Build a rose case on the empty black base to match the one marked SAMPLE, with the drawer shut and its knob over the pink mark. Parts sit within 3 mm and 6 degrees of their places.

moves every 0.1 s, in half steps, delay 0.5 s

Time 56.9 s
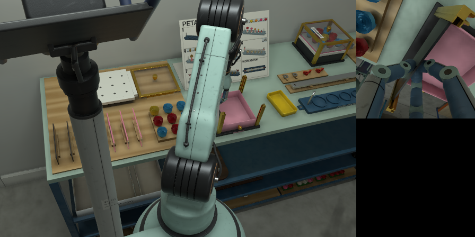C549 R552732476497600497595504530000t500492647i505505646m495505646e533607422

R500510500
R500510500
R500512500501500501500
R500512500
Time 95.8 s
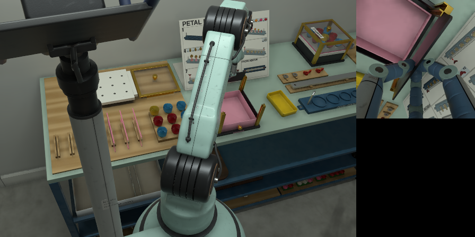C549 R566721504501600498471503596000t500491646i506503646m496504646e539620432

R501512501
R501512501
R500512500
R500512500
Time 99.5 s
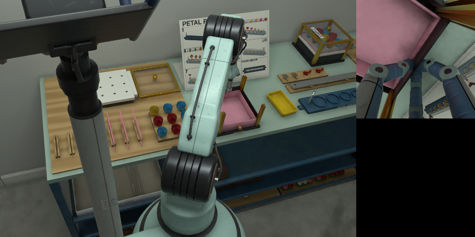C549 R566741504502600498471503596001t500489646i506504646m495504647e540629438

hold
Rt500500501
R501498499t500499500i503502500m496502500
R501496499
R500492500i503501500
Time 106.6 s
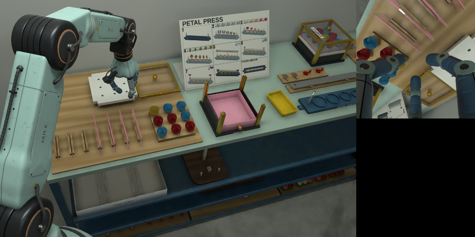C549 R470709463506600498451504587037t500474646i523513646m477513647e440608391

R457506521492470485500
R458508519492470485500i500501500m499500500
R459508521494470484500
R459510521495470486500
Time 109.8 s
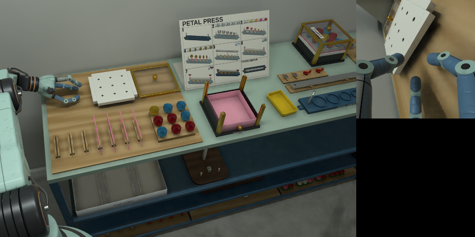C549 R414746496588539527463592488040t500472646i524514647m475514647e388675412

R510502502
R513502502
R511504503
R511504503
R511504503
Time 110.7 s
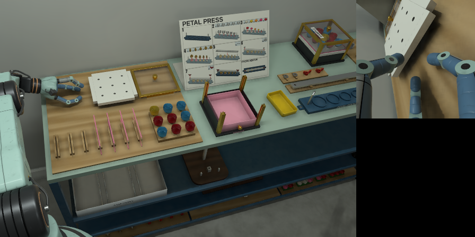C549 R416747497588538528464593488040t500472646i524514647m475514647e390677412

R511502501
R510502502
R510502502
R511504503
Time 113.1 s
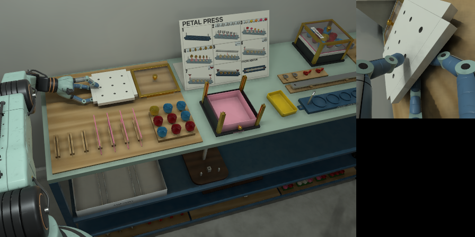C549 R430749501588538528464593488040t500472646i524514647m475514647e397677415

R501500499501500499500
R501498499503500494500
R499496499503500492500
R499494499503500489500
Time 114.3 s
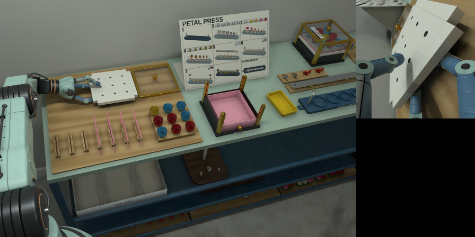C549 R432747501592527529474596493041t500472646i524514647m475514647e397681415

R500494500503500486500
R499494499503500489500
R500494500503500489500
R500494500503500486500
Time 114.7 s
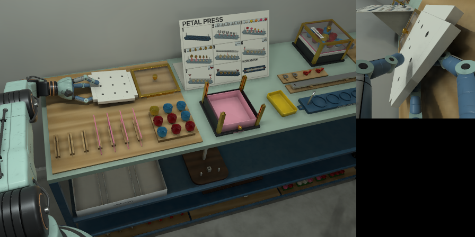C549 R432746501594518530482598495041t500472646i524514647m475514647e396686414

R500496500503500486500
R500496500503500492500
hold
R500498500
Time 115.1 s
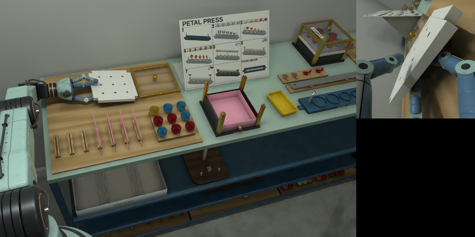C549 R432744501595509530491600498041t500472646i524514647m475514647e396692413

hold
hold
hold
hold
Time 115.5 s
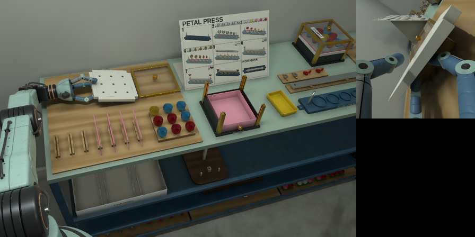C549 R432743501595500530500600500041t500472646i524514647m475514647e397699411

R500500500500500503500t500502500i497498499m503498499
R500502500497500506500t500508498i490494496m511494496
R500502500497500508500t500517493i478487489m522487489
R500504500497500508500t500519491i476486487m524486487
R501502501498500507500t500521489i475485483m525485483
R501502499498500507500t500523487i480485484m520485484
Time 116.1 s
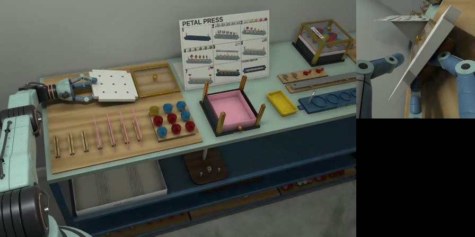C549 R432743501595500530500600500041t500472646i524514647m475514647e397699411

R500500500497500508500t500524487i481485485m519485485
R500500500497500508500t500524487i480485484m519485484
Rt500524486m520484483
Ri480484482
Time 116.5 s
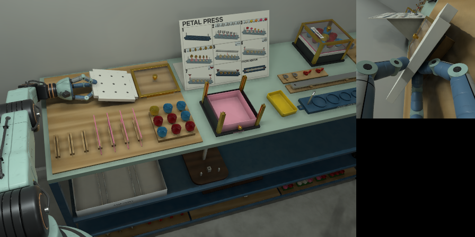C549 R432744501595507530494600498009t500481643i506507639m494507639e396694413

hold
Rm520484482
hold
hold
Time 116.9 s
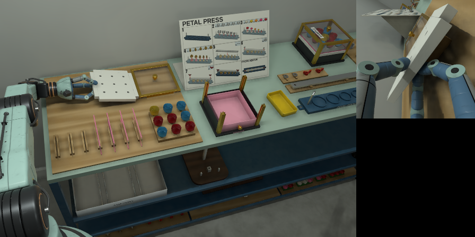C549 R432744501595512530489599496008t500483644i505508640m494508641e396690414

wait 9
R500496500501500499500
R500492500502500496500
R497488500502500493500
R497490500502500493500
R499490499503500494500
R499490499503500494500
R499488499502500493500
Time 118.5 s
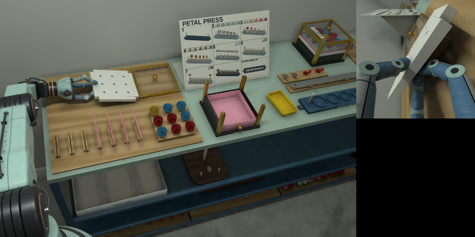C549 R432744501595512530488599496008t500483644i505508641m495508641e396689414

R499490499502500493500
R499490499502500493500
R499492499502500493500
R500494500
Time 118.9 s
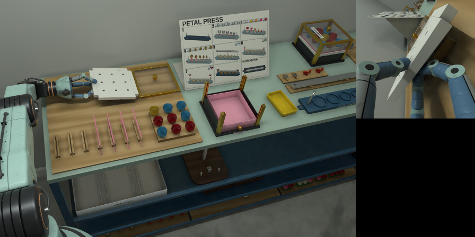C549 R432742501595508530492600498008t500483643i505508641m495508641e396689413

hold
hold
hold
hold
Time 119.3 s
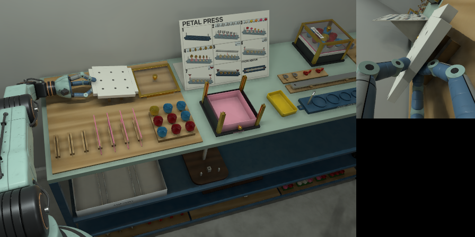C549 R431739501595503530497600499008t500483643i505508641m495508641e396690413

R499492499500498497500
R499482496502496496500
R500472494503494494500
R500464492503494494500
R499456487503492492500
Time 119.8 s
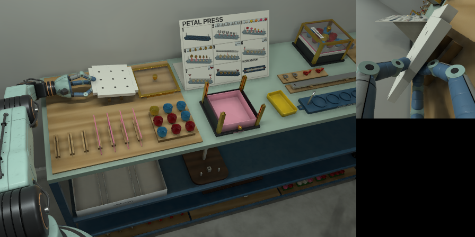C549 R431738501595502530498600500008t500483643i505508641m495508641e396690413

R496450484503490489500
R495456483503486492500
R492462483503484492500
R492468483503482494500
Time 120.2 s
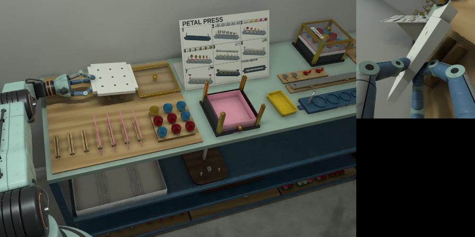C549 R431734500594499534501600501008t500483643i505508641m495508641e395680414

R494474481500482497500
R494476481501480499500
R494476481501480499500
R492476480501480499500
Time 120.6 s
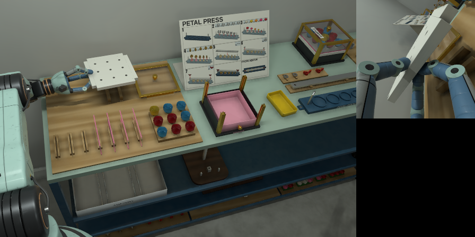C549 R431725498591493541506600503008t500483643i505508641m495508641e394668414

R492478480500480500500
R492480480500480500500
R492480480501480499500
R492484480501482499500
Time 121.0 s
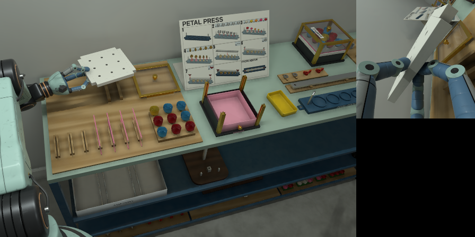C549 R429719494584490554508600505008t500483643i505508641m495508641e394655412

R491484478500480497500
R490486480501480499500
R488488478501480499500
R488490478501480499500
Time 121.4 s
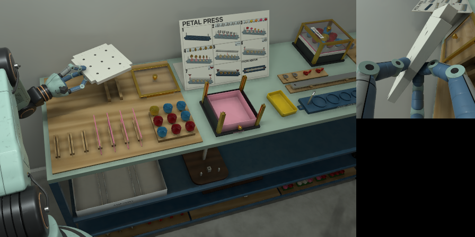C549 R427714490574490566507600507008t500483643i505508641m495508641e395644410

R488492478501480499500
R490494480501482499500
R489496483501484499500
R491496487501488499500
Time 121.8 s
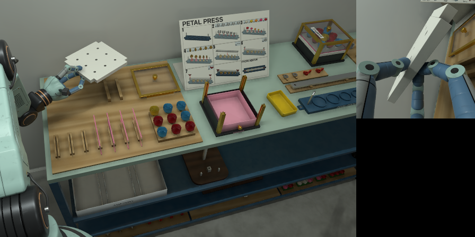C549 R424711485562490578506599508008t500483643i505508641m495508641e397636407

R493498490501492499500
hold
hold
R500500500500500500500
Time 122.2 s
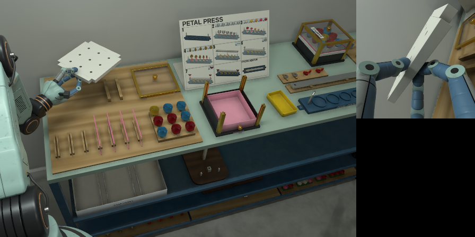C549 R421709481550489586505599509008t500483643i505508641m495508641e398632405

hold
hold
hold
B498498501
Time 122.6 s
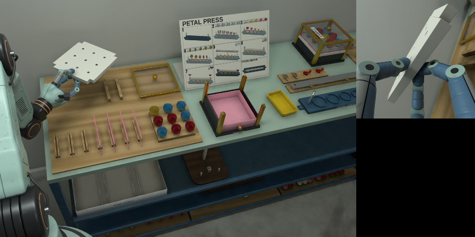C549 R420709479545489589505599510008t500483643i505508641m495508641e398631405

B497496502
B496494503
B495492504
B494491505
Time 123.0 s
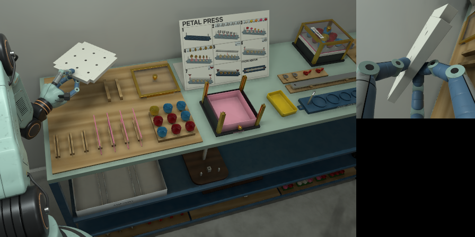C549 R420709479545489589505599510008t500483643i505508641m495508641e398631405

B493490505
B492488506
B490486507
B489485507
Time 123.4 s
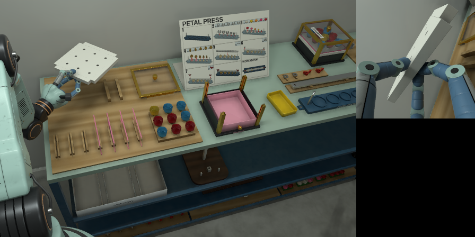C549 R421709478544489589505599510008t500483643i505508641m495508641e400631404

B489483508
B488482509
B486480510
B485479511
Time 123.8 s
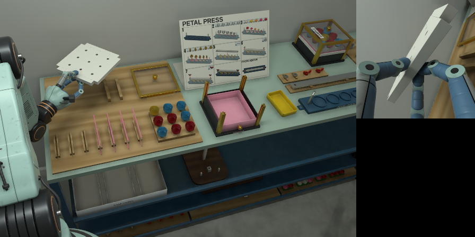C549 R425709476543489590505599510008t500483643i505508641m495508641e405631402

B485477511
B484476512
B483475512
B482473513
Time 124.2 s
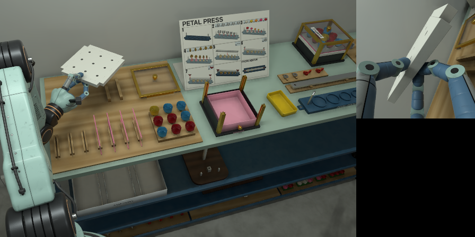C549 R430709474540489591505599510008t500483643i505508641m495508641e412631399

B481472514
B480470515
B479470515
B479469516
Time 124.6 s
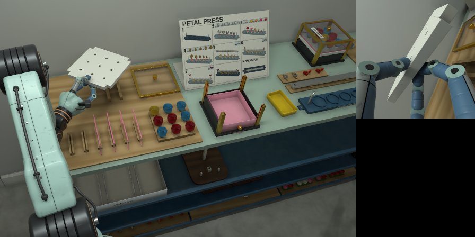C549 R436709471537489592504599510008t500483643i505508641m495508641e420631396

B478467516
B477466517
B476465517
B476464518
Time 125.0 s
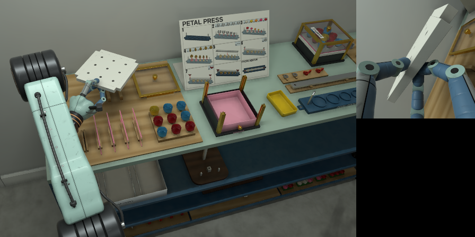C549 R445709467533489594504599510008t500483643i505508641m495508641e431631392

B476463518
B476463518
B474462519
B474461519
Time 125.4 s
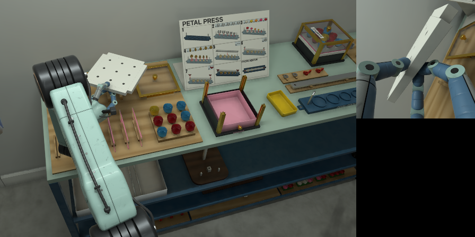C549 R454709464529489595503599510008t500483643i505508641m495508641e444631388

B474461519
B474461520
B473459521
B472459520
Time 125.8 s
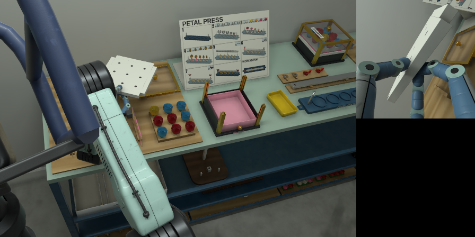C549 R466709461523489597503599511008t500483643i505508641m495508641e460631384

B472458520
B473459520
B472458521
B472459520
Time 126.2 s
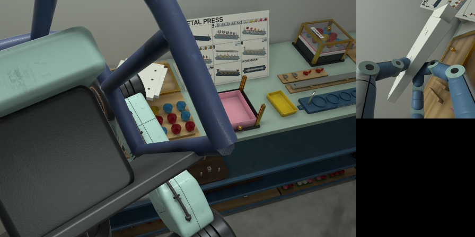C549 R479709457517489598502599511008t500483643i505508641m495508641e481631380

B472458521
B472459521
B472458521
B472458520
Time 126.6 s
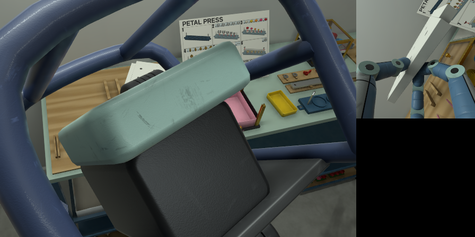C549 R491709455512489599501599511008t500483643i505508641m495508641e494631379

B472458520
B473459520
B473459521
B473460520
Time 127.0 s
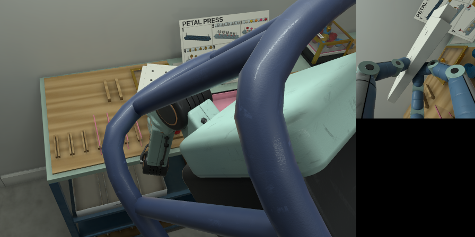C549 R506709453505489599501599511008t500483643i505508641m495508641e517631377

B473460520
B474461519
B474461519
R501500501 B475462518
